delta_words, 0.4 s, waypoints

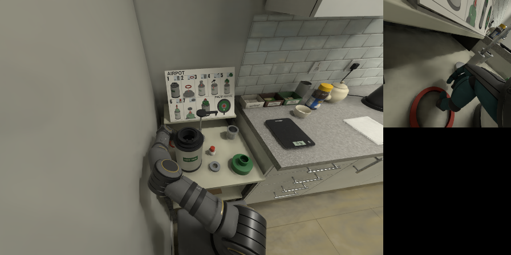R -71 689 573, -10 97 22, 89 -1 45, 13, tips 14 21 91, 14 57 92, 5 37 62. Base. Camera 1480, 0 71 71, 100 0 0

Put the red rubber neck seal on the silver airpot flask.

R down 14t500500500i500500500m500500499 B500500500
